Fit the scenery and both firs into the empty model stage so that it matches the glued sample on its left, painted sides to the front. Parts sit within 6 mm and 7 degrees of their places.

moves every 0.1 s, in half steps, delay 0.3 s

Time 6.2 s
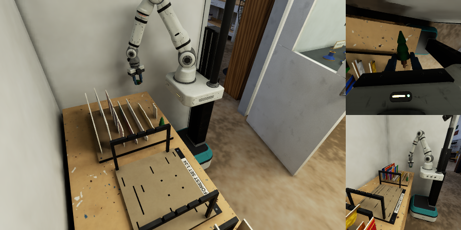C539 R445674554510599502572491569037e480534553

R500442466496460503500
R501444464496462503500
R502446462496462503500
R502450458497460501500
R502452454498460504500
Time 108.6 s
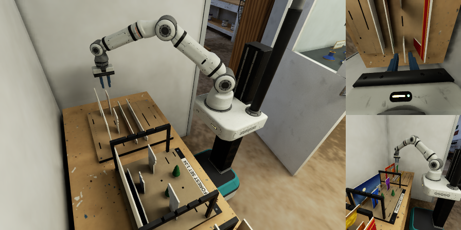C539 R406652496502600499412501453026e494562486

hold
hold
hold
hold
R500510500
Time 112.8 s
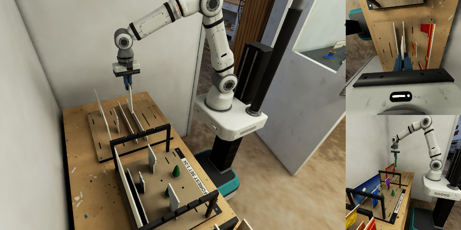C539 R453621444501600499412500453004e536529468

R571474406
R568478406
R570486407
R573496407
R574504408
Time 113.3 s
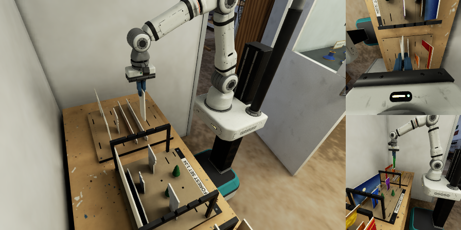C539 R472613421501600500412500453004e549526464

R573510410
R570518410
R569526409
R569536409
R568546413
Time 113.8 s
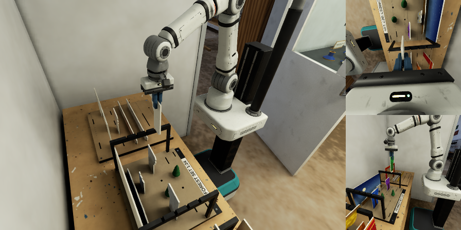C539 R490613398501600500412500453004e554525459

R564554415
R560558417
R558564419
R561570421
R561574426
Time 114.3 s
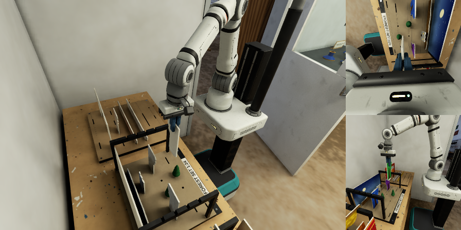C539 R508622376501600500412501453004e554528447

R560578430
R554582433
R549586437
R539588447
R528588461
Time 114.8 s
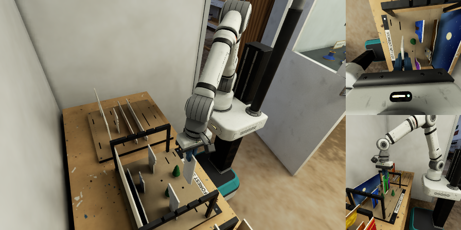C539 R523640356501600500412501453004e554536430

R516576479
R509560492
R503538500
R500520500
R497508500
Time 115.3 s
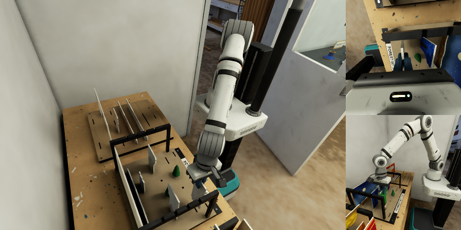C539 R532662344501600500412501453004e554547414

hold
hold
hold
R502500501
R502504501
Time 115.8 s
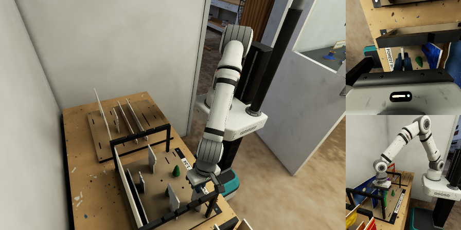C539 R532667344501600499412501453004e553550411

R502506501
R500508500
R500508500
R500508500
R500508500
R500510500
R500510500
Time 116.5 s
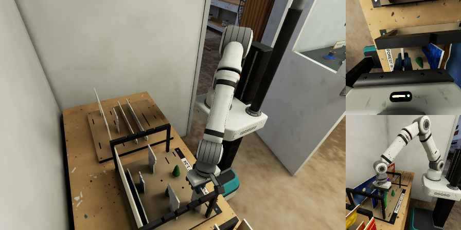C539 R532669344501600499412501453004e553551411

R500510500
R500506500
hold
hold
hold
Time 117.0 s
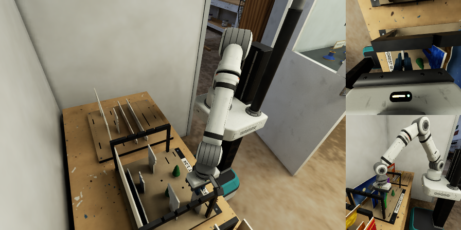C539 R532671344501600499412501453004e553552410

hold
R500502500
hold
hold
R500502500500500500514
R500502500500500500506
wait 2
R500490500
R500472500
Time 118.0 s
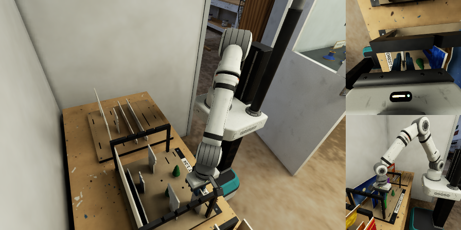C539 R532672344501600499412501453016e553552409

R499446502
R498422506
R486414517500500500516
R469418537
R446432557
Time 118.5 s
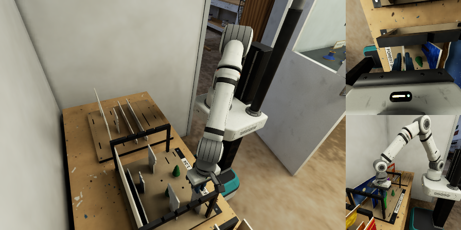C539 R532665344501600499412501453010e553550412

R429446571
R421462578
R422472581
R422480584
R422484587
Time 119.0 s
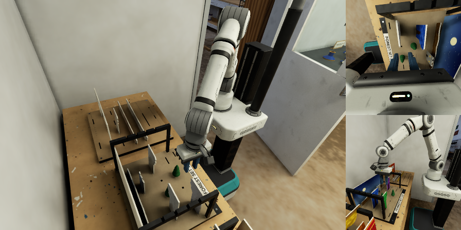C539 R520647356501600499412501453026e552539426

R421486588
R421488585
R421492585
R419494584
R421494585
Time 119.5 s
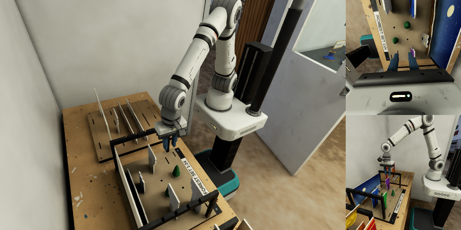C539 R500642378502600499412501453026e547534439

R420494587
R421494588
R421496588
R421498585
R419500581
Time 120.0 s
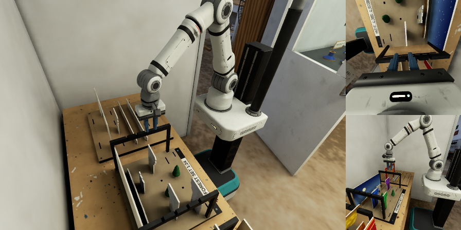C539 R480641400502600499412501453026e540532449

R418502583
R418506586
R418506588
R418506586
R418508583
